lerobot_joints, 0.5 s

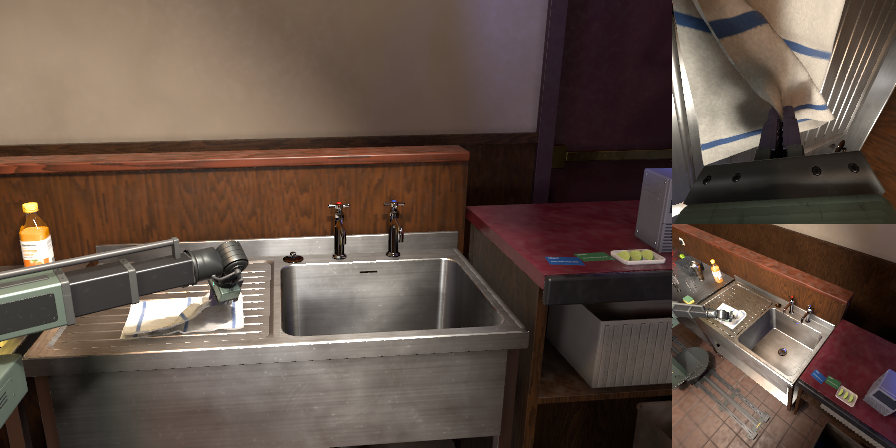R joints 61 110 110 38 -89 1, 453 -489 333, 54 28 -79, 70 37 61, 4. Torso joints 626. Base. Camera -963 -677 966, 95 -8 -30, -9 -100 -1
{"j1.pos": 60.6, "j2.pos": 109.5, "j3.pos": 110.4, "j4.pos": 37.5, "j5.pos": -88.9, "j6.pos": 1.5, "grip.pos": 4, "t1.pos": 626.3, "forward.pos": 0.0, "left.pos": 0.0, "turn_left.pos": 0.0}

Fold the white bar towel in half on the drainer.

{"j1.pos": 61.5, "j2.pos": 107.9, "j3.pos": 108.8, "j4.pos": 38.9, "j5.pos": -88.3, "j6.pos": 2.4, "grip.pos": 0, "t1.pos": 626.7, "forward.pos": 0.0, "left.pos": 0.0, "turn_left.pos": 0.0}
